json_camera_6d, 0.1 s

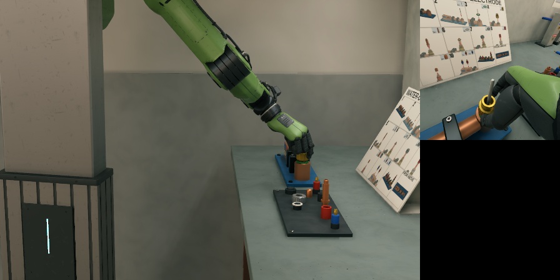R 267 39 2024, 31 82 47, 67 17 -72, 17, tips 14 23 124, 16 68 125, 7 43 68, -10 40 60. Base. Camera 560, 1 -98 -22
{"arm": {"position": [0.267, 0.039, 2.024], "rotation": [0.675, -0.541, 0.502, 0.671, 0.166, -0.723], "gripper": 0.017, "thumb": [0.014, 0.023, 0.124], "index": [0.016, 0.068, 0.125], "middle": [0.007, 0.043, 0.068], "ring": [-0.010, 0.040, 0.060]}, "base": [0.000, 0.000, 0.000]}

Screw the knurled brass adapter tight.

{"arm": {"position": [0.268, 0.038, 2.024], "rotation": [0.883, -0.455, 0.117, 0.236, 0.212, -0.948], "gripper": 0.002, "thumb": [0.017, 0.040, 0.120], "index": [0.017, 0.056, 0.122], "middle": [0.007, 0.043, 0.065], "ring": [-0.010, 0.041, 0.057]}, "base": [0.000, 0.000, 0.000]}
